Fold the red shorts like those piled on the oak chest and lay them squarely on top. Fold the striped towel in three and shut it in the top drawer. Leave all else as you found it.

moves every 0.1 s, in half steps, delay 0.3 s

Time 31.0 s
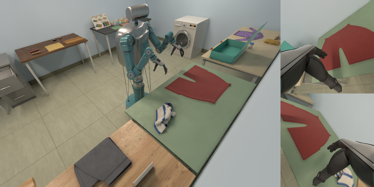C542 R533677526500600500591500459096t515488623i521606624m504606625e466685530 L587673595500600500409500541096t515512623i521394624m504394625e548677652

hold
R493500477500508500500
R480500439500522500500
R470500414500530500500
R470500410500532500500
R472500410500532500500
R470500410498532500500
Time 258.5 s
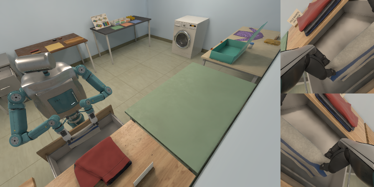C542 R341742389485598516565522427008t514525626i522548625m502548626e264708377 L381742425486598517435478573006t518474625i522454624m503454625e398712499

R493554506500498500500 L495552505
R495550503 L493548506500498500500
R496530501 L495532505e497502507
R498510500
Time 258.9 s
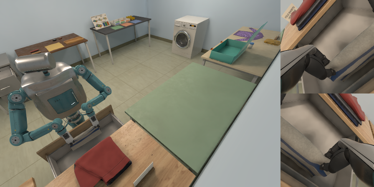C542 R340754390485598516565522428008t514525626i522548625m502548626e260711381 L380754426486598516435478573006t518474625i522454624m503454625e395715504

hold
hold
hold
hold
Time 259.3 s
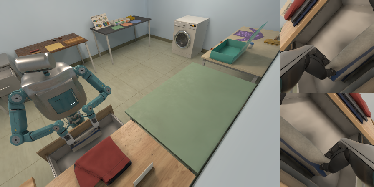C542 R339758390485598516565522428008t514525626i522548625m502548626e259712382 L379758426486598516434478572006t518474625i522454624m503454625e395715505

hold
hold
hold
hold
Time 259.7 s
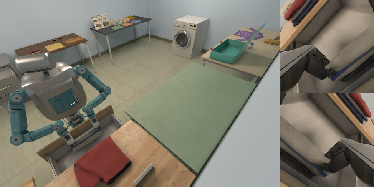C542 R339758390485598516565522428008t514525626i522548625m502548626e259712382 L379758426485598516434478572006t518474625i522454624m503454625e395715505

hold
R508508490502500502500 L508508490502500502500
R516516482505500503500 L516516482505500505500
R522518479505500505500 L520520479505500505500
R522518479505500505500e523494491 L520520479505500505500
R520518479505500503500 L520520479505500505500
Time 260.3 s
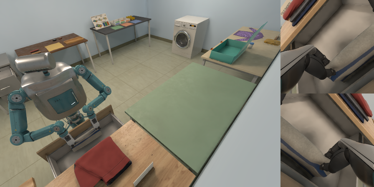C542 R341759389484597518565524428008t514525626i522548625m502548626e261712381 L381759425484597518435476572006t518474625i522454624m503454625e395715503

R520520479505500503500 L520520479503500505500
R520522479505500503500 L520522481503500503500
R518522480505500505500 L520522479505500503500
R518522478505500505500 L518522480505500505500
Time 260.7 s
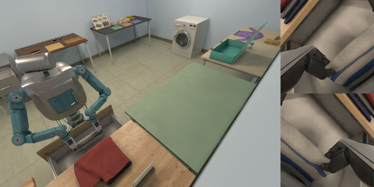C542 R345764384481596521564529429008t514525626i522547625m502548626e266711380 L385764420480596522436471571006t518474625i522454624m503454625e395714499

R518522478505500503500t505539486 L518522480
R516522480505500503500 L518522482503500503500
R518522480503500503500 L518524482505500503500
R518524480503500503500 L520524479505500503500
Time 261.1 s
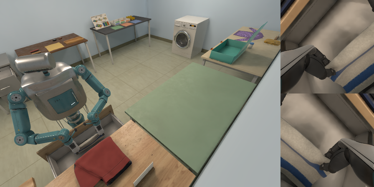C542 R349768380478594525564534430008t514525626i522547625m502548626e271711380 L389769416478594525437467570005t518474625i522454624m503454625e395714494

R518524480505500503500 L518522480503500505500
R516520480505500503500 L516522482503500505500
R515520484505500505500 L516522482505500503500
R514520482503500505500 L516522482505500503500
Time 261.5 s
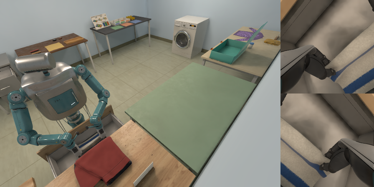C542 R353773375475593528563537431008t514524626i522547625m502547626e276710381 L393774412475593528438462569005t518474625i522454624m503454625e394713488

R516520482503500503500 L516520482503498503500
R514522482505500503500 L514520482503500503500
R514520482505500503500 L515518484505500503500
R510512490 L510512490
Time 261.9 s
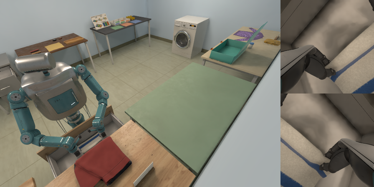C542 R356778372472591531561542433008t514524626i522547625m502547625e283709381 L396778408472591531439458567005t518474625i522454624m503454625e393711482

R503504495
hold
hold
hold
